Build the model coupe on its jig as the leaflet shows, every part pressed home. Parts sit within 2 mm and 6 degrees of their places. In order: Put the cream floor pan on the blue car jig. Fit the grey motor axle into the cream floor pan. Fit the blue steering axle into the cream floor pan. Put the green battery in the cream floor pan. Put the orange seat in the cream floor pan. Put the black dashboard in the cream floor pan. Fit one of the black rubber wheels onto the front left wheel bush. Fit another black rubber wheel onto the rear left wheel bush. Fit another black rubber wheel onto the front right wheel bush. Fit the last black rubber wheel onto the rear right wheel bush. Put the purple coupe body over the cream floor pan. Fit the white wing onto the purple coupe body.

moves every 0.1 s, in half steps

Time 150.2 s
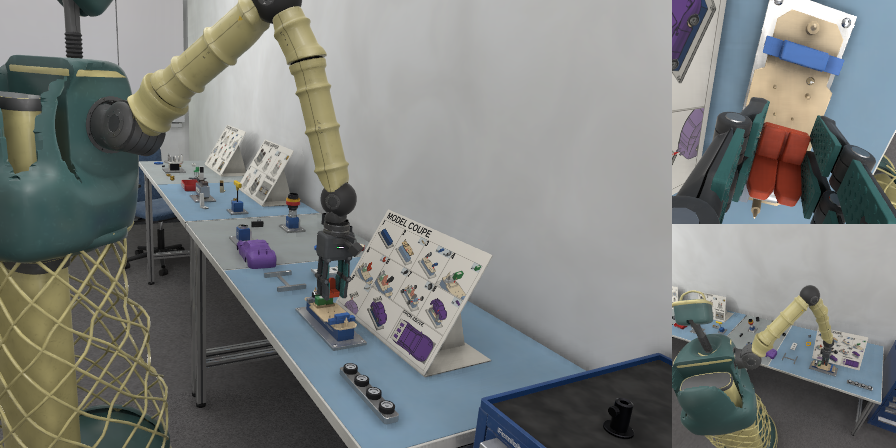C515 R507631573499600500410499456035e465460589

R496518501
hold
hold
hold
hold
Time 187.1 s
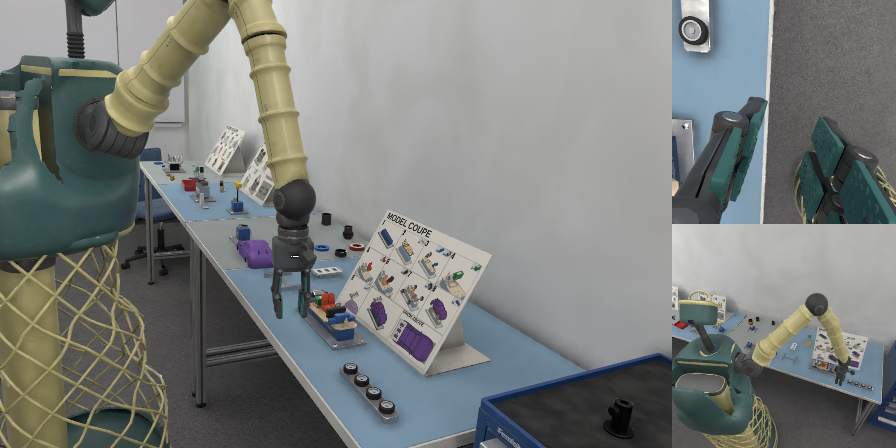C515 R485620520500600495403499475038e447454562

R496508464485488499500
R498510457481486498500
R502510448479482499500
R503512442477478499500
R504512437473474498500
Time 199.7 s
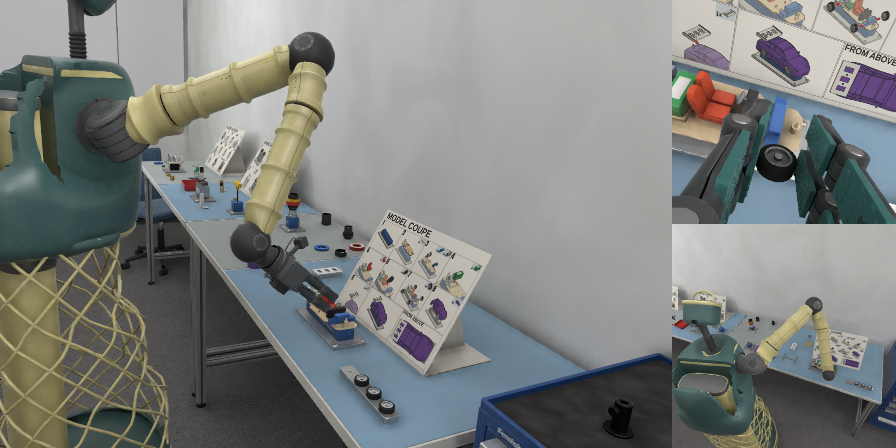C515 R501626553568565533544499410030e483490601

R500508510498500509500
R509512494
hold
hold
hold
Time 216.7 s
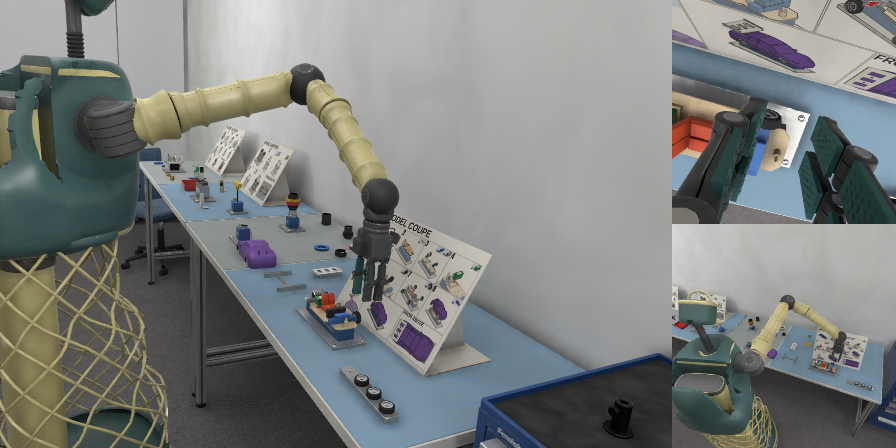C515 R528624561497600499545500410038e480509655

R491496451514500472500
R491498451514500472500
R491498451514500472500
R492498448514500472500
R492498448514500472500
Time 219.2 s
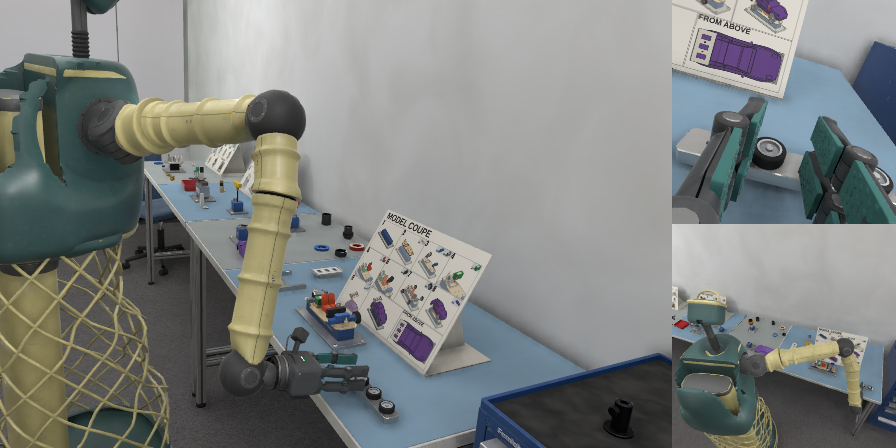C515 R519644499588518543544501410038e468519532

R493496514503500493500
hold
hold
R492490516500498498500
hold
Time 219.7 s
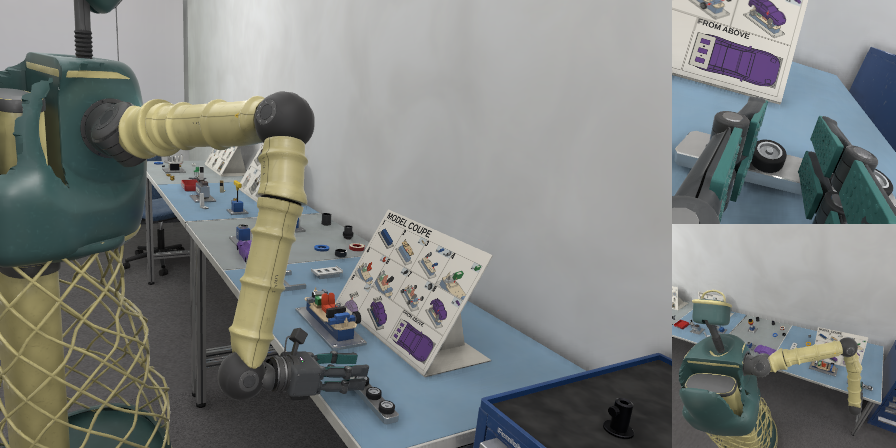C515 R519643499589516543544500410038e468517533

hold
hold
hold
hold
hold
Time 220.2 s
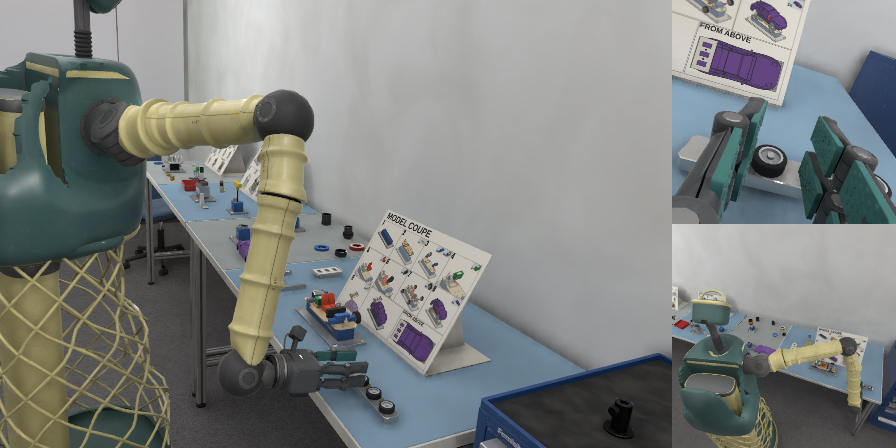C515 R519642500589515543544499410038e469516534

hold
hold
R497508507
R498510509
R498510511
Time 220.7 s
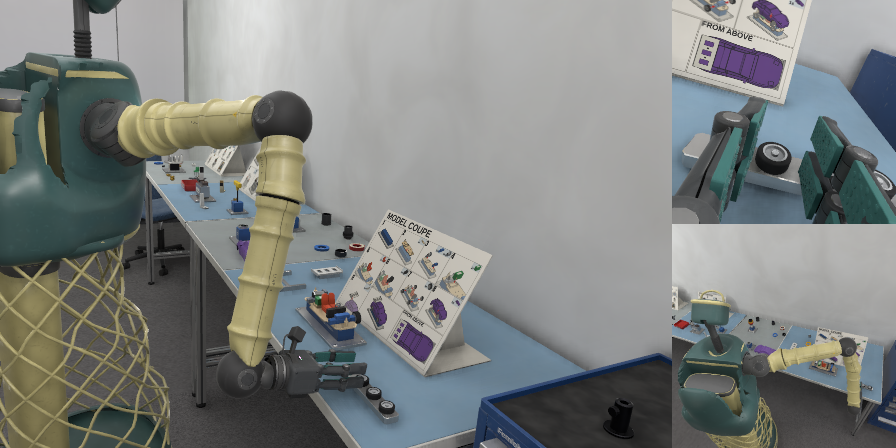C515 R518643501589516543544499410038e468517533

R498508511
hold
hold
hold
R502506508
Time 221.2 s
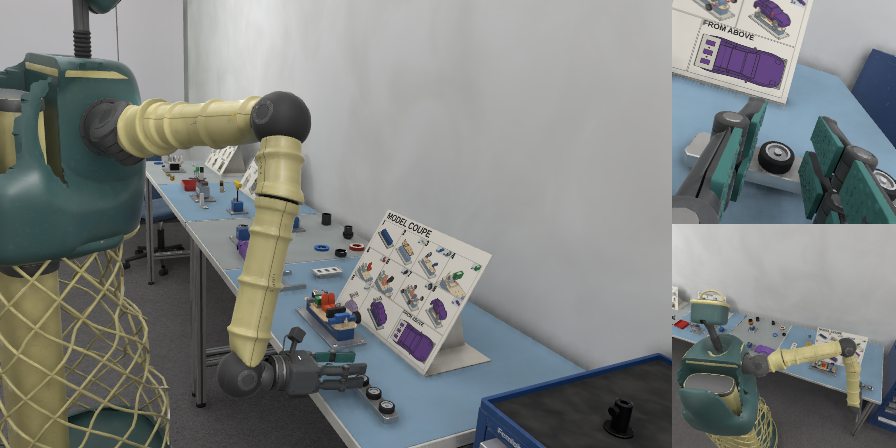C515 R518644501589516543544499410038e468518533

R506508509
R511508510
R511506510502496501500
R509508510
R508510508
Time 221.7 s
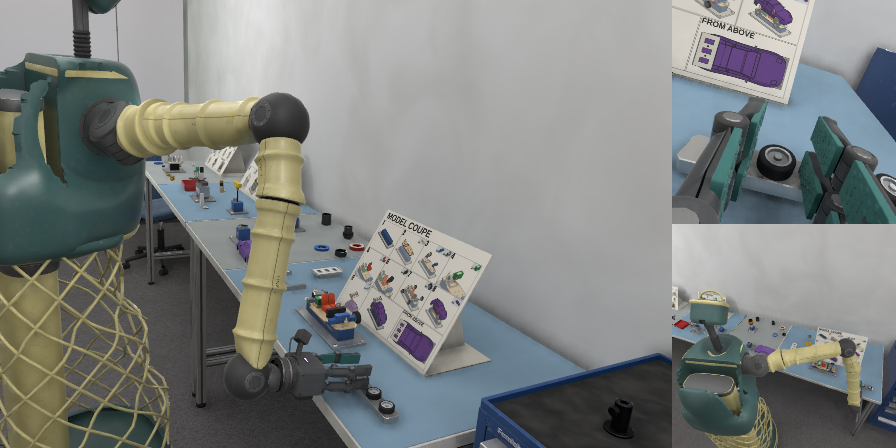C515 R521645502588516544545500411038e468519532

R506510509500500500500
R504508509
hold
hold
hold
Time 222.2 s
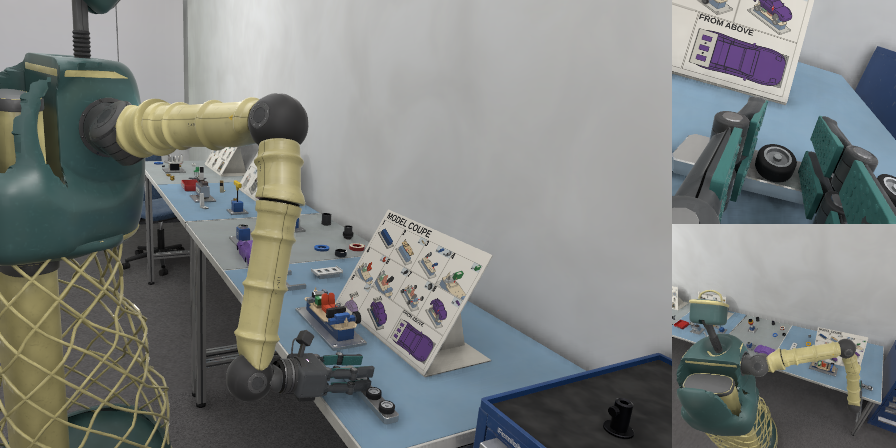C515 R522646503588516544544500410038e468520531

hold
hold
hold
R501502506
R501500504
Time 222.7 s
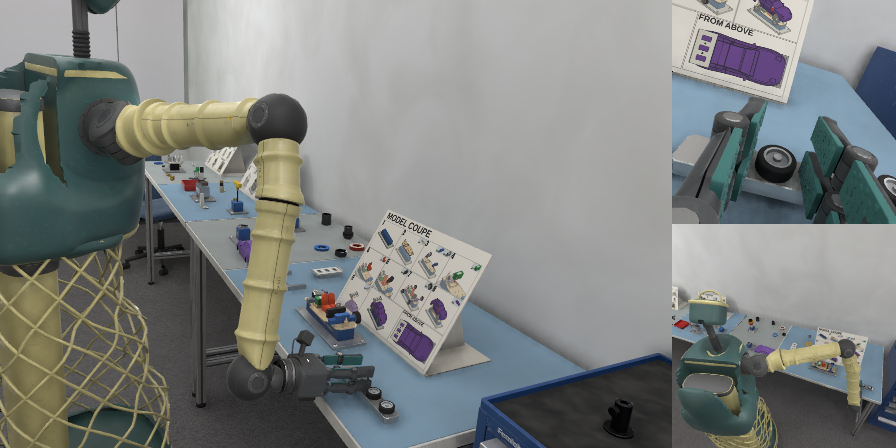C515 R522646503588516544544500410038e468520531

hold
hold
hold
R496504507e472554451
R494504510
hold
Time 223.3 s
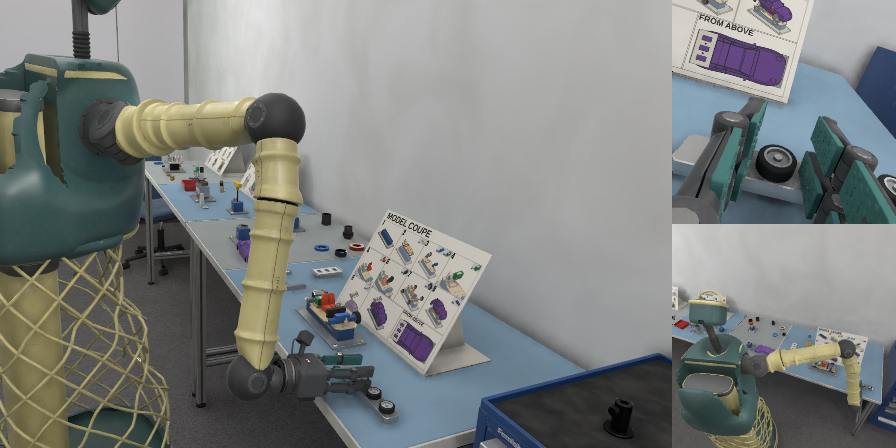C515 R522646503588516544544500410038e467520530

hold
hold
hold
hold
R497500505
hold
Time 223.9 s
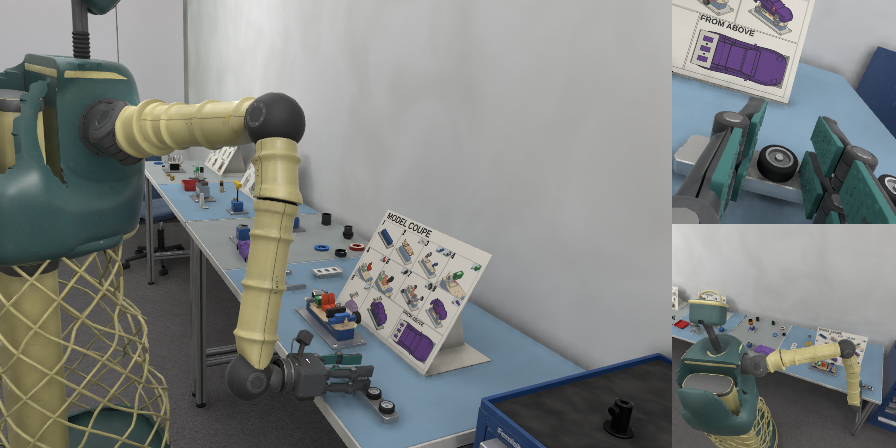C515 R522646503588516544545500410038e467520530

hold
hold
R499502504500498500482
hold
hold
hold
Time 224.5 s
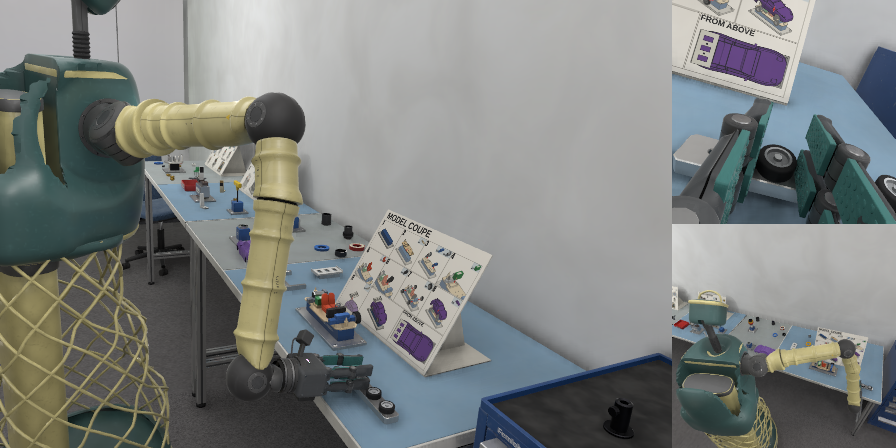C515 R522646503588516544545500411030e467520530

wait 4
R497496507
R497490505
R497484505
R497478507
R497466507
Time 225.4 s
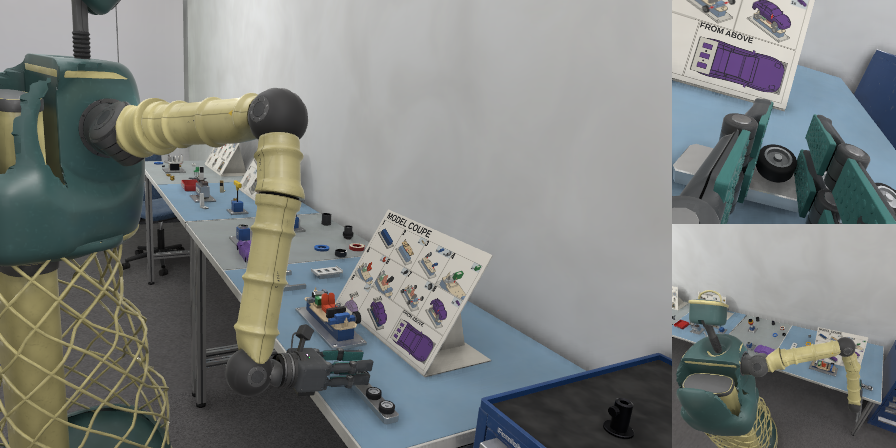C515 R522643502588516544545500411030e468517533

R496458509
R496456519497500507500
R500458533495500514500
R503468547490498521500
R503482555487498526500e512490524
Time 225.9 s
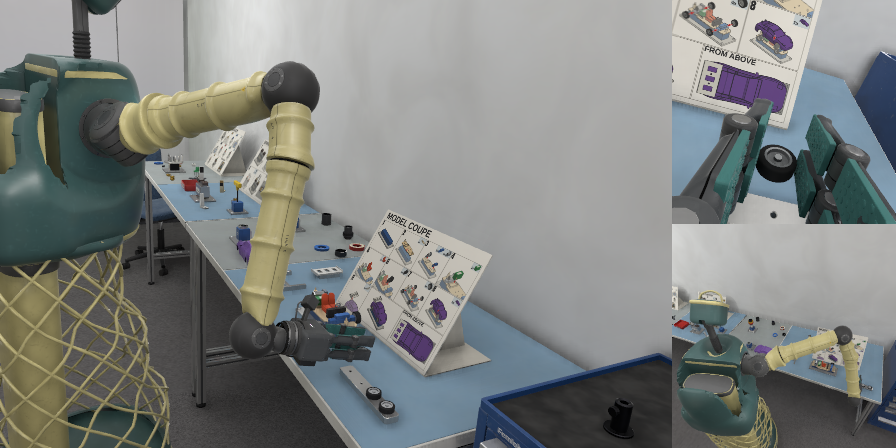C515 R522631508586527543544500410030e472503547

R501488557486498528500
R501490555486498528500
R501490555486498528500
R501490555486500530500
R500492553486500530500
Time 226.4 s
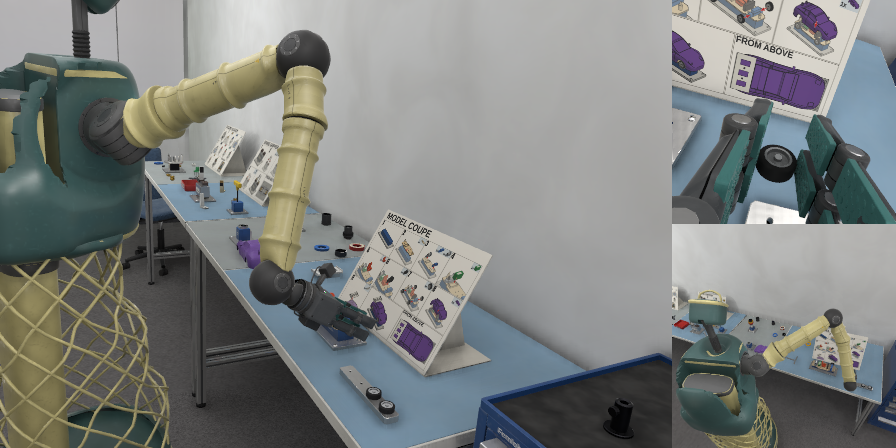C515 R522627522576554537544500410030e476487570

R500492553486498528500
R502490551486498528500
R503490547486500530500
R505492548486500530500
R506492550486500528500e514518558
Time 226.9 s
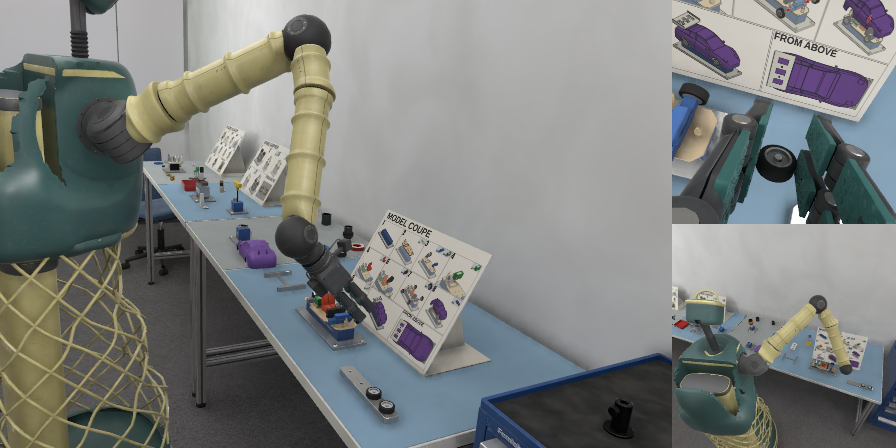C515 R522623536558576529545500410030e478480597

R507494548486500528500
R507494548486500528500
R506500552486500530500
R507506556488500529500
R507510558488500529500
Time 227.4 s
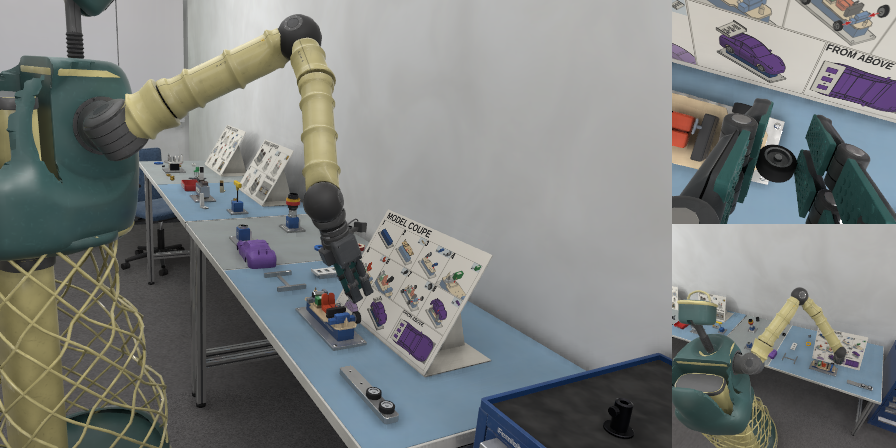C515 R522619552538591518544499410030e477481623

R504514561488500529500
R498508570486500528500
R490496580486500528500
R485492586486500528500
R483492584486500528500
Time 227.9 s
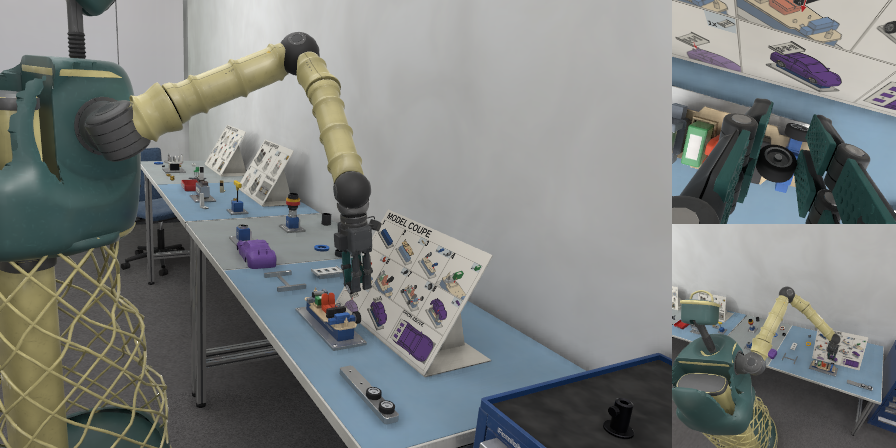C515 R522622572509599505544500410030e472489656

R484496580486500528500
R487506577487500526500
R486522573492500520500
R485534567495500515500
R484540553496500509500
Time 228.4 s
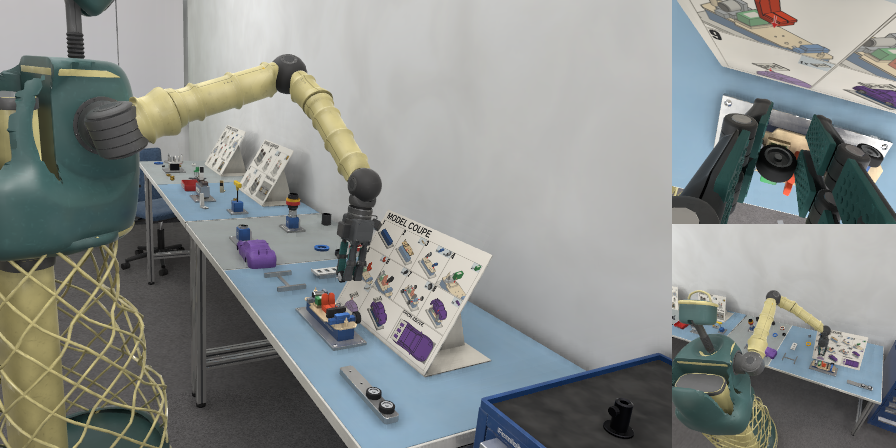C515 R518624592490599494544500410030e464503680

R484544539499500504500e496528519
R490542519500500502500
R496536501
R500522498
hold
